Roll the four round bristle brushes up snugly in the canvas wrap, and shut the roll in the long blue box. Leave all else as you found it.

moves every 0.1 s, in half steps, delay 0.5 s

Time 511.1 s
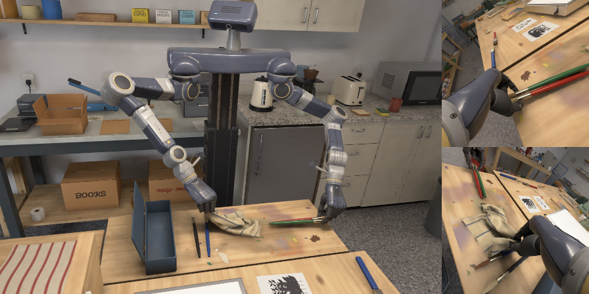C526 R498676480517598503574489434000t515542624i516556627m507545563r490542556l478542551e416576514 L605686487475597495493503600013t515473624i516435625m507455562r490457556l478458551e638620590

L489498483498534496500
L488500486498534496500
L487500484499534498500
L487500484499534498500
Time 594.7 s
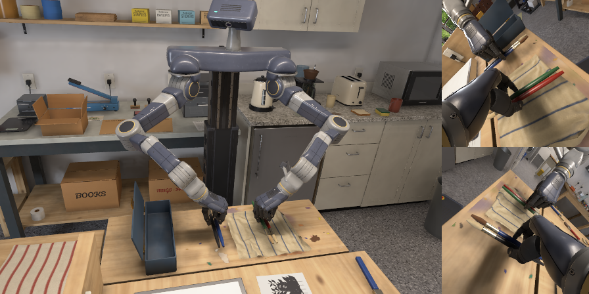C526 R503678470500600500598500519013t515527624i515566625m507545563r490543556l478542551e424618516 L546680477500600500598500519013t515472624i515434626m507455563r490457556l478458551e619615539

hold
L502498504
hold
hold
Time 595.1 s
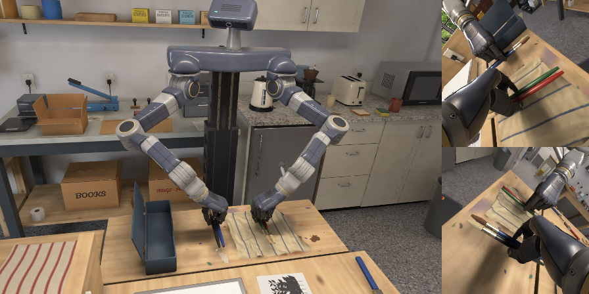C526 R503678470500600500598500519013t515527624i515566625m507545563r490543556l478542551e424618516 L545680477500600500598500519013t515473624i515434626m507455563r490457556l478458551e618614538

hold
hold
hold
hold
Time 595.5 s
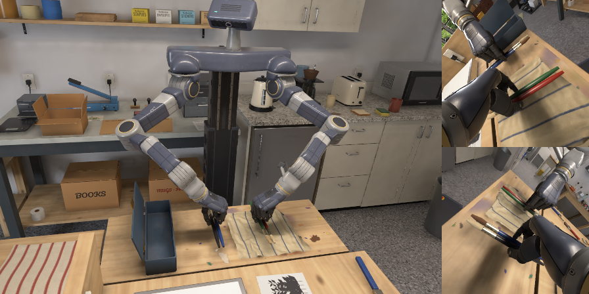C526 R503679470500600500598500519013t515527624i515566625m507545563r490543556l478542551e424618516 L545680477500600500598500519013t515473624i515434626m507455563r490457556l478458551e619615539

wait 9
Rt501511497
hold
hold
hold
Rt500511497
hold
hold
hold
hold
hold
hold
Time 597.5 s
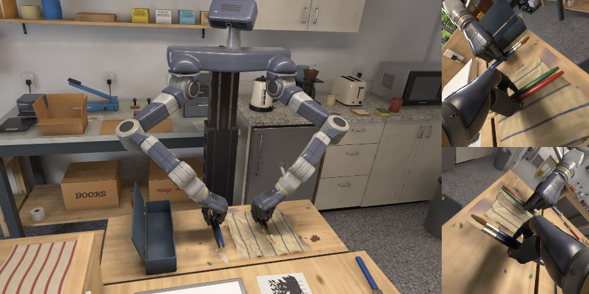C526 R503678470500600500598500519013t515527624i515566625m507545563r490543556l478542551e424618516 L545680477500600500598500519013t515473624i515434626m507455563r490457556l478458551e619615539

hold
hold
Rt501511497
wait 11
L501504502
L504526500
L507548501500502500500
L507548501
L503534501t500491498i501510498
L501516502t500497499i500503499
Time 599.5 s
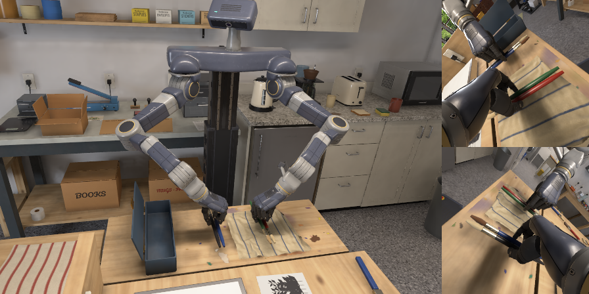C526 R503678470500600500598500519013t515527624i515566625m507545563r490543556l478542551e424618516 L546680477500600500598500519013t515473624i515434626m507455563r490457556l478458551e619615539

Rt502511498 Lt500501500i500499500
Lt500502500i500498500
L499498503t500503500i500497500
Lt500504500i500496500
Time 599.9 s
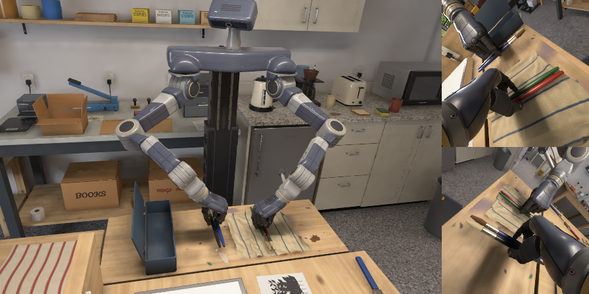C526 R503679470500600500598500519013t515527624i515566625m507545563r490543556l478542551e424618516 L547688477500600500598500518013t515473624i515434626m507455563r490457556l478458551e616619539

Lt500505500i500495500m500501505r500500503l500502504
Lt500503500i500497500m500502507r500501504l500501503
Lt500501500m500502508r500502507l501502506
Lm499500506r500501504
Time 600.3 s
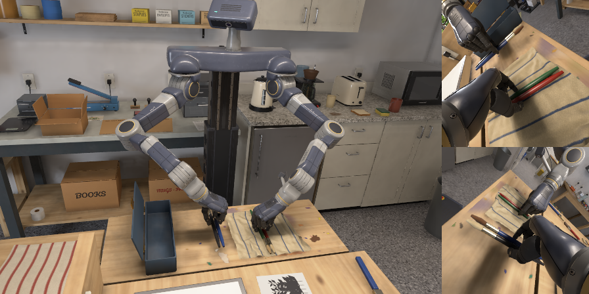C526 R503678470500600500598500519013t515527624i515566625m507545563r490543556l478542551e424618516 L547690477500600500598500518016t515474624i515432626m507455563r490457556l478458551e616620540

Rt500511497 Lm499499504r500499504l500500503
Lm500500502r500500502l500500502
Lm500500502r500500502l500500502
hold
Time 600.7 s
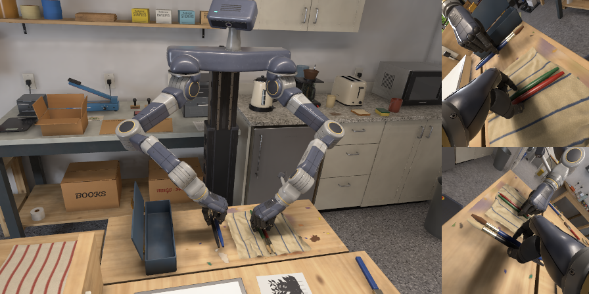C526 R503678470500600500598500519013t515527624i515566625m507545563r490543556l478542551e424618516 L547690477500600500598500518022t515479624i515428626m507456567r490458558l478460553e616620540

Lr500501501
Lr500501501l501500501
L501494502e502490495
L504474503r500500501
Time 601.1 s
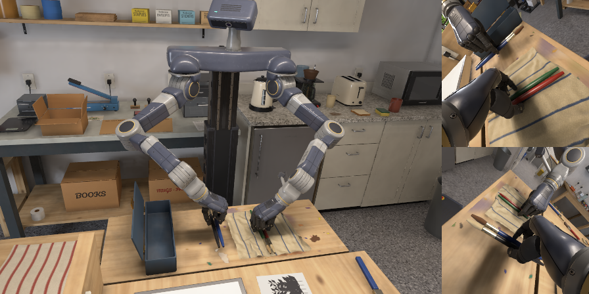C526 R503678470500600500598500519013t515527624i515566625m507545563r490543556l478542551e424618516 L547690477500600500598500518022t515479624i515427626m506457573r490458564l478460557e616620540

L510452502i500503499
L536448504t500499500i500502499
R506498503 L565454504t501500500
R539498509 L584462505t501496500i501504500m500500499r500500499l500500499e537478528
R573498514 L589466505t500497500i500502500m500499500r500501500l500501500
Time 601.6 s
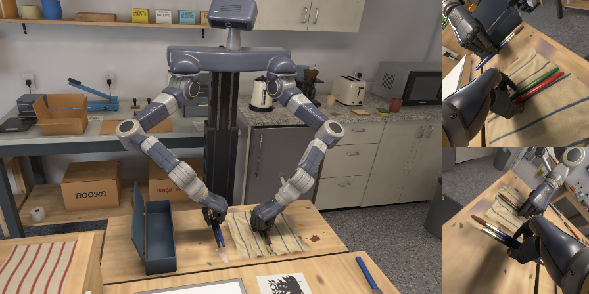C526 R503679470500600500598500519013t515527624i515566625m507545563r490543556l478542551e424618516 L547690477500600500598500518022t515479624i515427626m506457574r490460565l479461559e616620539

R588496517 L590468504t500497500i500502500
R588496517e552498466 L584470505t499500500i499500500m500500501r500500501
R586498518e555494467 L552482504t500497500i500503500m500501500r500499500
R584498519e558496469 L515492503t500501500i500499500m500500501
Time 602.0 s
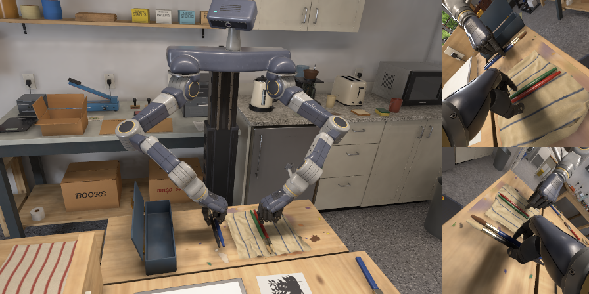C526 R504679470500600500598500518013t515527624i515566625m507545563r490543556l478542551e426618514 L556679477500600500598500518020t515478624i515429625m506457574r490459566l479461560e624614544

R584498519e562498472 Li500499500
R578496515e561498475 Lt500501500m500499500
R549496511e540500486
R516498505e513500495 Lr500501500
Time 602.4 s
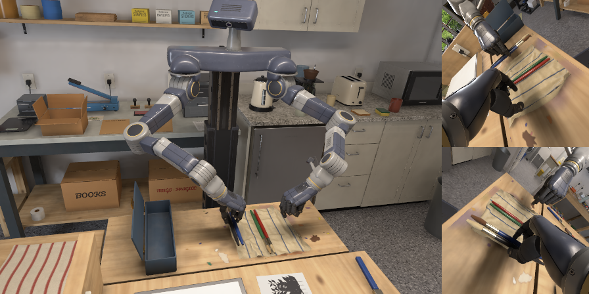C526 R521678473500600500598500519013t515527624i515566625m507545563r490543556l478542551e433618509 L573673477500600500598500518017t515475624i515431625m506456574r490460566l479461560e629612549

hold
hold
L498498501l500499500
hold
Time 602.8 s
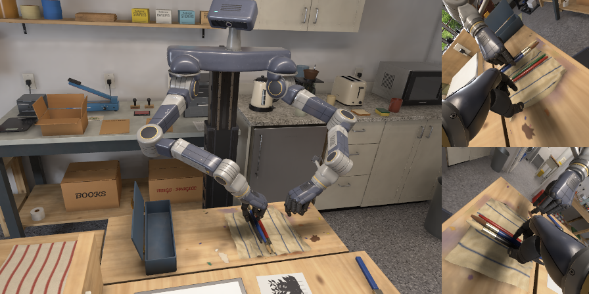C526 R541678476500600500598500519013t515527624i515566625m507545563r490543556l478542551e448617502 L576672478500600500598500518018t515476624i515430625m506456574r490459566l479462560e630611550

hold
hold
hold
hold
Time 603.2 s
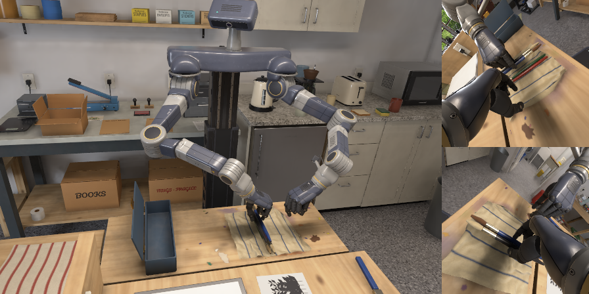C526 R542678476500600500598500519013t515527624i515566625m507545563r490543556l478542551e448617502 L575672478500600500598500518017t515476624i515430625m506456574r490460566l479462560e630611550

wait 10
Rt501511497
hold
hold
hold
hold
hold
hold
hold
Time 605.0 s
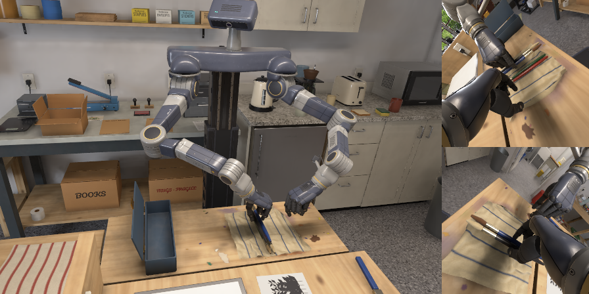C526 R542678476500600500598500519013t515527624i515566625m507545563r490543556l478542551e448617502 L576672477500600500598500518017t515476624i515430625m506456574r490460566l479461560e630611550

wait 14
R511514503
R521528505
R523532506
R518528504500502500500
R509522504
R501514502
R499506503
Rt501508498i501491498
